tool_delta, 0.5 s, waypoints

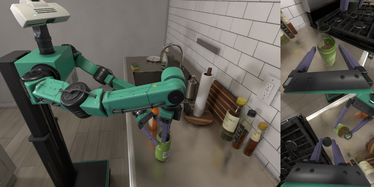R 95 431 405, 0 100 1, 40 -1 92, 29. L 101 532 493, 65 47 -59, -68 1 -74, 80. Camera 1563, 0 52 85, 100 -1 0

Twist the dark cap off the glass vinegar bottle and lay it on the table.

R493473634501500500471 L504482381494499502500
